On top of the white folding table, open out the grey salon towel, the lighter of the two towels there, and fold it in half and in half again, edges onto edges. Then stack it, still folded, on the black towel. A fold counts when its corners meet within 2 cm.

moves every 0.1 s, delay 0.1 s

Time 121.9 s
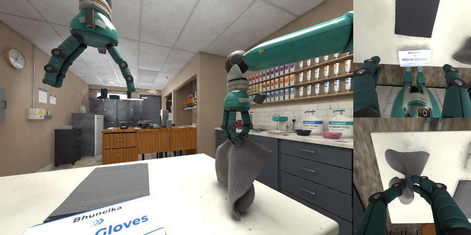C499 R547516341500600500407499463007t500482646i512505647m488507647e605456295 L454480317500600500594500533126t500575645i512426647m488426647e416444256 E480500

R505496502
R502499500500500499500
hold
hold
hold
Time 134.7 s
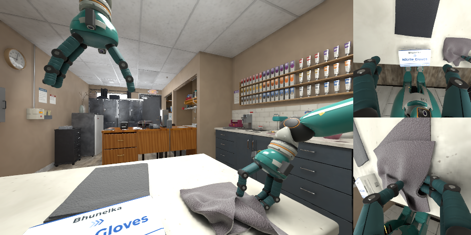C499 R549555333439579497579561504034t500474645i512525647m488524646e626478281 L454480317500600500594500533126t500575645i512426647m488426647e417444256 E480500

R496499500500500508500
R498500500500500505500
hold
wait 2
R499500500t500505500i500495500m500495500
R498501500
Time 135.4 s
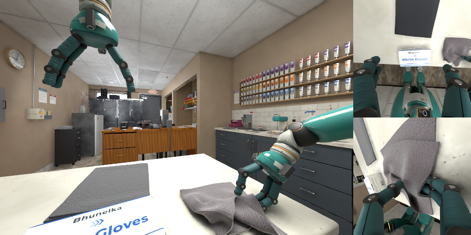C499 R548555333433574497574567504034t500474645i512525647m488524646e627480280 L454480317500600500594500533126t500575645i512426647m488426647e417444256 E480500

R498502500t500505500i500495500
R498502500t500505500i500494500m500495500
R498501500t500505500i500495500m500495500
R498501500t500505500i500494500
R498501500t500505500i500494500m500495500
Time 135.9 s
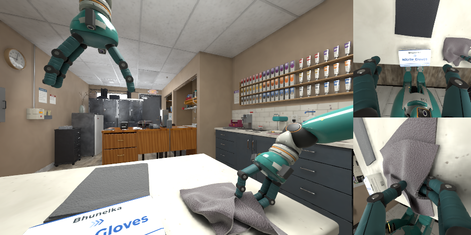C499 R547555333433574497574567504019t500481645i512518647m488518647e627481281 L454480317500600500594500533126t500575645i512426647m488426647e417444256 E480500

R498502500t500505500i500494500m500495500
R498502500499501500500t500505500i500494500m500495500
Rt500505500i500494500m500495500
R499501500500500500500t500505500i500494500m500495500
R498502499t500506499i500493499m500494499
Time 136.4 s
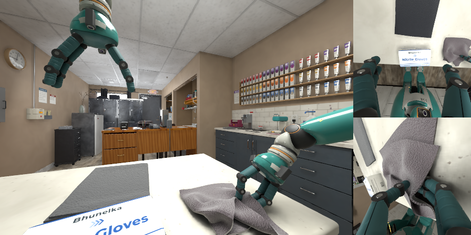C499 R546556333433574497574567503007t500487646i512511647m488512647e626481281 L454480317500600500594500533126t500575645i512426647m488426647e417444256 E480500

Rt500507499i500493499m500494499
Rt500503499i500493499m500493499
R500500500t500502499i500493499
Rt500506497i500495498m500495498
Rt500513495i500493496m500492496
Rt500518492i500489494m500489494
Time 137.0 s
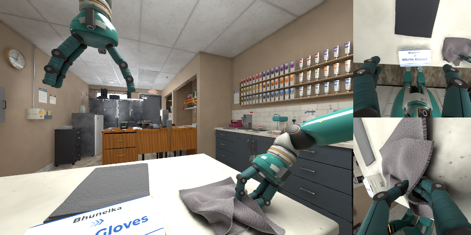C499 R546556333433574497574567503002t500488647i512505647m488509648e626482281 L454480317500600500594500533126t500575645i512426647m488426647e417444256 E480500

Rt500518492i500488494m500488494
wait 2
R499494500499501497500
R498486500499503492500
R497478500498504488500
R495472500497504485500
R494471500497506485500e492479507
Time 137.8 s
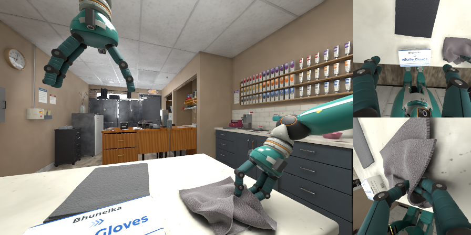C499 R545551332440580498580560499001t500489646i512505647m488509647e625477282 L454480317499600500594500533126t500575645i512426647m488426647e417444256 E480500

R494471500497509486500
R492471499497512487500
R490471499497513488500
R490471499497513488500
R490471499497513488500
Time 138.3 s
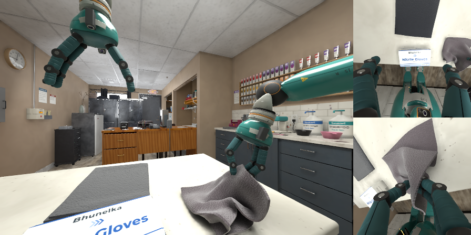C499 R542535332463593501591537481001t500489646i512505647m488509647e621468286 L454480317499600500594500533126t500575645i512426647m488426647e417444256 E480500

R489472499497513488500
R489472499497513489500
R490472498497513489500
R490472498497512488500
R491476499497511490500
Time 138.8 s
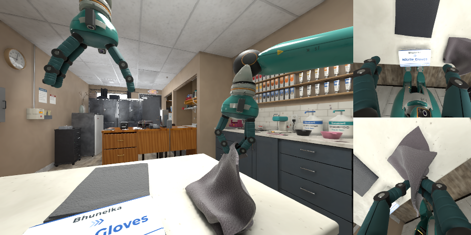C499 R537520331484599503589515458001t500490646i512505647m488510647e611463294 L454480317499600500594500533126t500575645i512426647m488426647e417444256 E480500

R493481499498509492500
R495487499498506494500
R496490500499504496500
R498495500499503497500
hold
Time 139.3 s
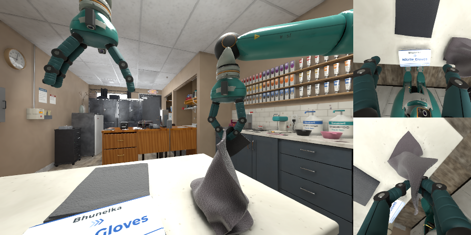C499 R534511331499600501583501445001t500490646i512505647m488510647e601460299 L454480317499600500594500533126t500575645i512426647m488426647e417444256 E480500

R500500500500500500500
hold
hold
hold
hold
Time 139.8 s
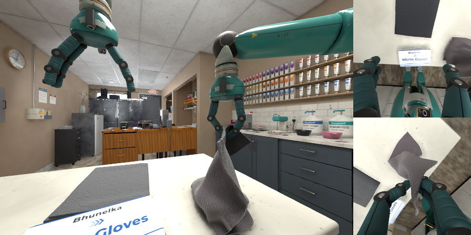C499 R534510331500600500583500444001t500490646i512505647m488510647e601459299 L454480317499600500594500533126t500575645i512426647m488426647e416444256 E480500

hold
hold
hold
R500498500500501500500
R499490499500503500500
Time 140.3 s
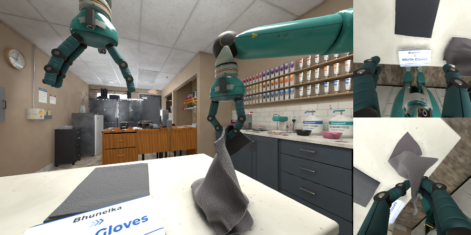C499 R534510331500600500583500444001t500490646i512505647m488510647e601459299 L454480317500600500594500533126t500575645i512426647m488426647e416444256 E480500

R498479498500506500500e497488498
R498468497500509500500
R498460497500512500500
R498458497499512500500
R497458497499512500500m500487495
